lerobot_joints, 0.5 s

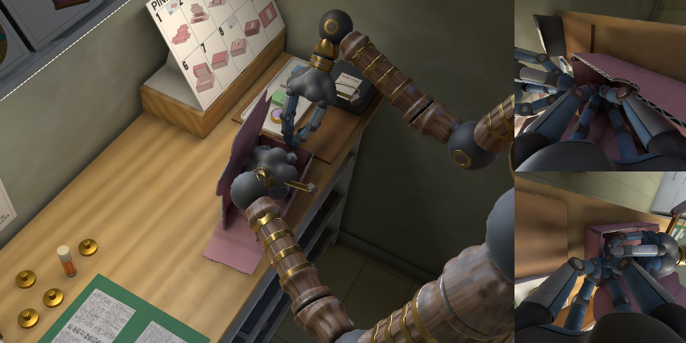R joints 28 14 -17 97 42 -113 -53, 609 -209 882, -1 58 -81, 55 69 48, 0, tips 0 -7 179, 10 1 179, 1 11 181, -9 2 180. L joints 34 15 -66 88 58 -57 -13, 616 -161 832, 18 -81 -56, -78 24 -58, 0, tips 0 8 179, 10 0 181, -1 -8 180, -12 1 180. Torso joints 458. Base. Camera 171 737 1983, 32 -56 -77, -85 -53 4
{"right_j1.pos": 27.8, "right_j2.pos": 13.9, "right_j3.pos": -16.8, "right_j4.pos": 96.7, "right_j5.pos": 42.3, "right_j6.pos": -112.5, "right_j7.pos": -52.9, "right_grip.pos": 0, "right_thumb_x.pos": 0.0, "right_thumb_y.pos": -7.5, "right_thumb_z.pos": 179.0, "right_index_x.pos": 10.0, "right_index_y.pos": 1.1, "right_index_z.pos": 179.3, "right_middle_x.pos": 1.2, "right_middle_y.pos": 11.0, "right_middle_z.pos": 180.8, "right_ring_x.pos": -8.6, "right_ring_y.pos": 2.2, "right_ring_z.pos": 180.0, "left_j1.pos": 34.0, "left_j2.pos": 14.5, "left_j3.pos": -66.2, "left_j4.pos": 87.7, "left_j5.pos": 57.6, "left_j6.pos": -56.7, "left_j7.pos": -12.7, "left_grip.pos": 0, "left_thumb_x.pos": 0.0, "left_thumb_y.pos": 7.9, "left_thumb_z.pos": 179.2, "left_index_x.pos": 9.9, "left_index_y.pos": -0.5, "left_index_z.pos": 180.6, "left_middle_x.pos": -1.2, "left_middle_y.pos": -7.7, "left_middle_z.pos": 179.8, "left_ring_x.pos": -11.5, "left_ring_y.pos": 0.8, "left_ring_z.pos": 179.6, "t1.pos": 458.4, "forward.pos": 0.0, "left.pos": 0.0, "turn_left.pos": 0.0}

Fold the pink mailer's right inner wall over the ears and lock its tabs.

{"right_j1.pos": 27.6, "right_j2.pos": 13.7, "right_j3.pos": -17.0, "right_j4.pos": 96.2, "right_j5.pos": 42.2, "right_j6.pos": -112.0, "right_j7.pos": -53.0, "right_grip.pos": 0, "right_thumb_x.pos": 0.0, "right_thumb_y.pos": 16.6, "right_thumb_z.pos": 162.3, "right_index_x.pos": -24.1, "right_index_y.pos": -0.5, "right_index_z.pos": 153.4, "right_middle_x.pos": -0.2, "right_middle_y.pos": -26.6, "right_middle_z.pos": 152.6, "right_ring_x.pos": 28.1, "right_ring_y.pos": 0.3, "right_ring_z.pos": 152.2, "left_j1.pos": 32.5, "left_j2.pos": 15.2, "left_j3.pos": -66.0, "left_j4.pos": 86.6, "left_j5.pos": 58.1, "left_j6.pos": -55.4, "left_j7.pos": -12.3, "left_grip.pos": 0, "left_thumb_x.pos": 0.0, "left_thumb_y.pos": -17.0, "left_thumb_z.pos": 161.9, "left_index_x.pos": -28.0, "left_index_y.pos": -0.5, "left_index_z.pos": 152.2, "left_middle_x.pos": 0.0, "left_middle_y.pos": 27.5, "left_middle_z.pos": 152.4, "left_ring_x.pos": 22.8, "left_ring_y.pos": -0.3, "left_ring_z.pos": 153.6, "t1.pos": 457.9, "forward.pos": 0.0, "left.pos": 0.0, "turn_left.pos": 0.0}
